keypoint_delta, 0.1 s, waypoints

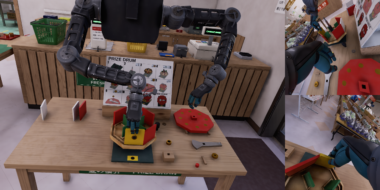R 25 565 709, 2 100 0, -13 0 -99, 3, tips 14 36 125, 24 52 126, 6 55 125, -10 43 56. L 351 543 946, 0 100 0, 85 0 52, 16, tips 15 -31 124, 24 -62 125, 6 -62 125, -10 -40 66. Base. Camera 1516, 5 47 88, 99 -10 0

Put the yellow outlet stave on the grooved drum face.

R500511500500500496501500505t507519493i499495498m499494497r500500500 L499500500501500500501500500t500500500i500499501m500500500r500500500
